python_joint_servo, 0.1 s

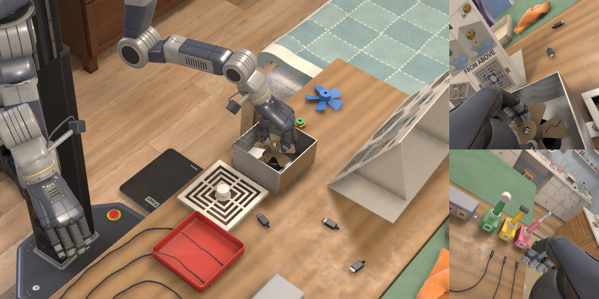R joints 33 23 7 124 13 -112 -14, 385 -356 304, 0 0 -100, 96 -29 0, 62, tips 14 8 125, 21 85 125, 4 86 125, -12 86 122, -28 88 109. L joints -15 0 21 98 -5 -61 6, 469 266 77, 0 0 -100, -98 -19 0, 26, tips 15 -26 124, 24 -68 125, 6 -67 125, -10 -40 63, -21 -39 56. Torso joints 704. Base. Camera 1098 -906 1465, -38 57 -73, 82 58 2
right.servo_j([0.571, 0.394, 0.130, 2.164, 0.227, -1.953, -0.252])
right.gripper.move(0.062)
right.move_thumb(0.014, 0.008, 0.125)
right.move_index(0.021, 0.085, 0.125)
right.move_middle(0.004, 0.086, 0.125)
right.move_ring(-0.012, 0.086, 0.122)
right.move_little(-0.028, 0.088, 0.109)
left.servo_j([-0.269, -0.001, 0.362, 1.714, -0.088, -1.068, 0.112])
left.gripper.move(0.026)
left.move_thumb(0.015, -0.026, 0.124)
left.move_index(0.024, -0.068, 0.125)
left.move_middle(0.006, -0.067, 0.125)
left.move_ring(-0.010, -0.040, 0.063)
left.move_little(-0.021, -0.039, 0.056)
torso.move(0.704)
base.move(0.000, 0.000, 0.000)

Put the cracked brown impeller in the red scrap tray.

right.move_thumb(0.015, 0.008, 0.125)
right.move_index(0.021, 0.086, 0.125)
left.servo_j([-0.268, 0.008, 0.362, 1.747, -0.089, -1.109, 0.107])
left.gripper.move(0.011)
left.move_thumb(0.016, -0.042, 0.120)
left.move_index(0.023, -0.059, 0.124)
left.move_middle(0.006, -0.059, 0.122)
left.move_ring(-0.010, -0.040, 0.060)
left.move_little(-0.021, -0.039, 0.054)
